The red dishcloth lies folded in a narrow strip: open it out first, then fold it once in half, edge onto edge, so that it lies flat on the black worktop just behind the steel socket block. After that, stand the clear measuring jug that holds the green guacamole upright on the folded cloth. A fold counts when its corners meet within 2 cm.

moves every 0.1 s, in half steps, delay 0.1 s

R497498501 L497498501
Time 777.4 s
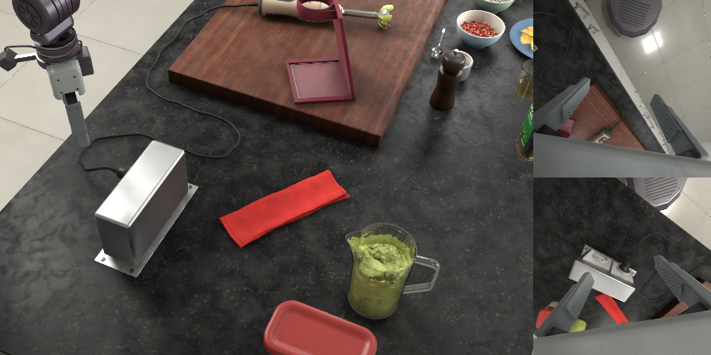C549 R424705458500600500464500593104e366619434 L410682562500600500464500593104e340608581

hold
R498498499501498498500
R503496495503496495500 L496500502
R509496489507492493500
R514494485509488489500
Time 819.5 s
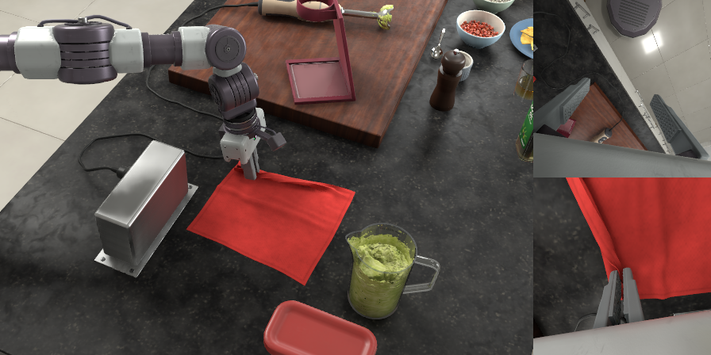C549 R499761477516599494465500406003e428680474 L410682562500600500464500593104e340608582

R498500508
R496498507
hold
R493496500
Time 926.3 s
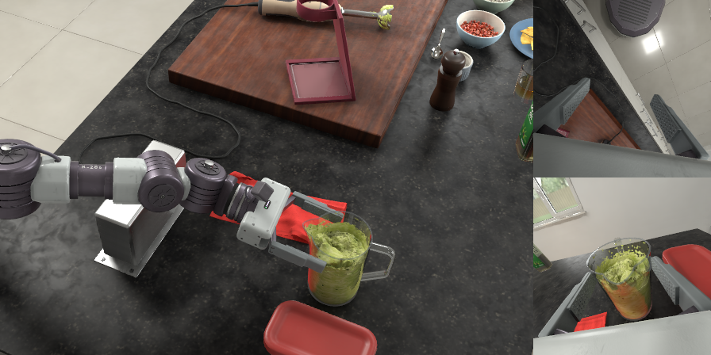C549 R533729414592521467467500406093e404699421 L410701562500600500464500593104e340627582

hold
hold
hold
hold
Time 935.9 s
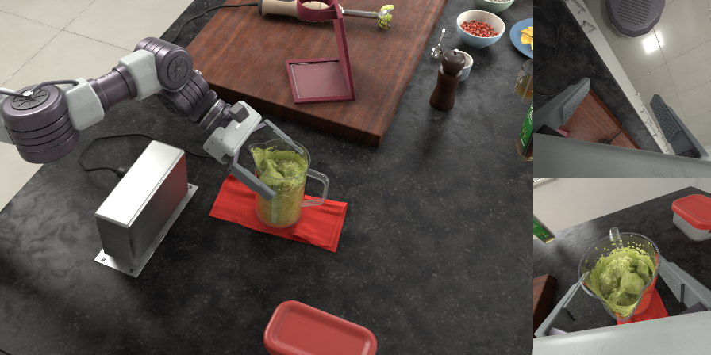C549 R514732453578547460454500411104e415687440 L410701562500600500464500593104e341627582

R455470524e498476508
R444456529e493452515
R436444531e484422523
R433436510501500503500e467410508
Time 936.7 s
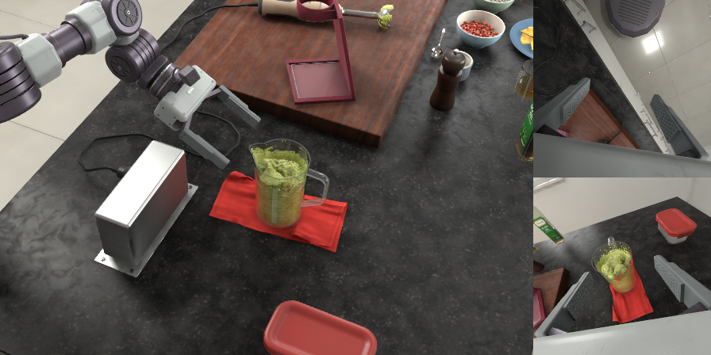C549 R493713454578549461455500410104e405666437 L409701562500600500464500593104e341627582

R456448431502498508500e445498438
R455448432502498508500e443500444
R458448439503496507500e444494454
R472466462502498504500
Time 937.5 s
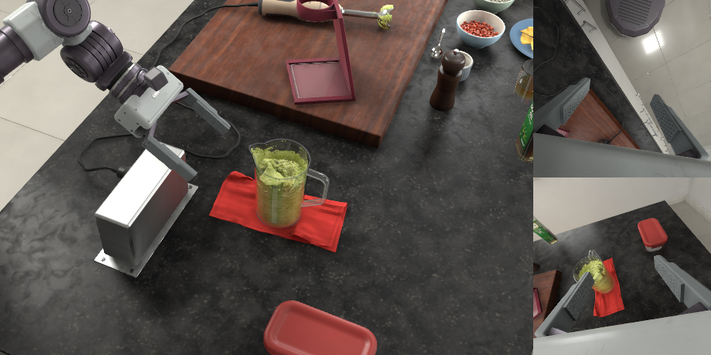C549 R482700436575556466458500409104e387664420 L409701562500600500464500593104e341627582

hold
hold
hold
hold
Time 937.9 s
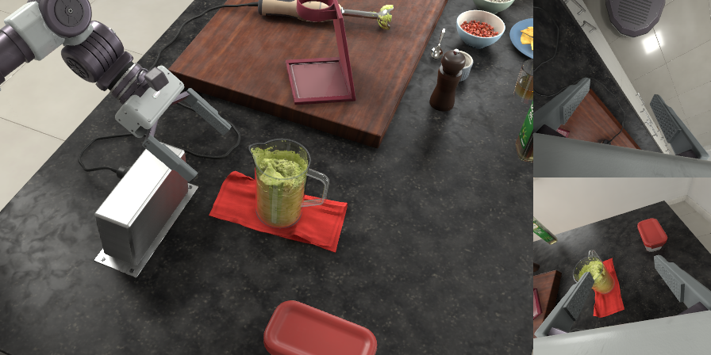C549 R482700436575556465458500409104e387664421 L409701562500600500464500593104e341627582

hold
hold
hold
hold
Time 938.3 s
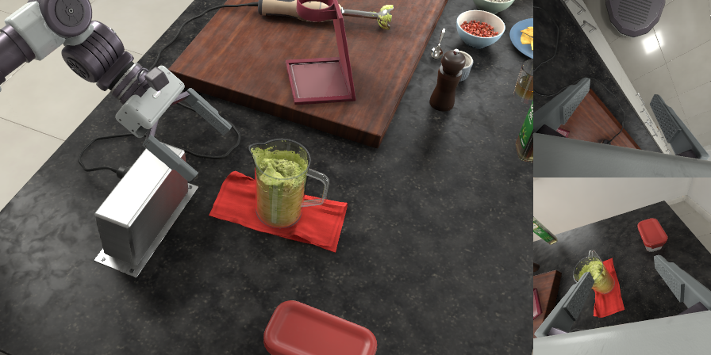C549 R482700436575556465458500409104e387664421 L410701562500600500464500593104e341627582

hold
hold
hold
hold
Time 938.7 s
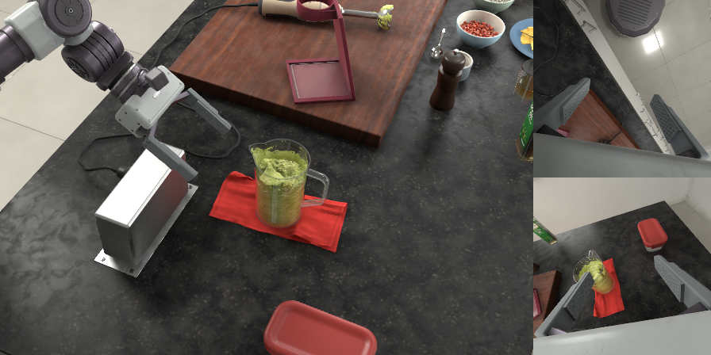C549 R482700436575556465458500409104e387664421 L410701562500600500464500593104e341627582

done
